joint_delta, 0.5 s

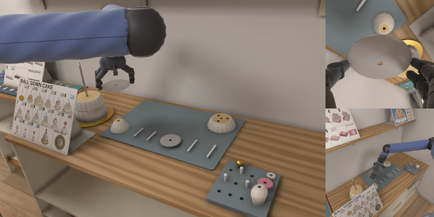R joints 84 57 -92 113 -59 -9 11, 773 -233 253, 30 32 -90, -68 73 4, 124, tips 0 -75 176, 15 73 178, -15 70 178. Torso joints 906. Base. Camera -149 -1113 788, 72 49 -49, 52 -85 -10

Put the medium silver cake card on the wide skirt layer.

R560406519505437511617496t500502501i500496501m500500500 T496 B500500500
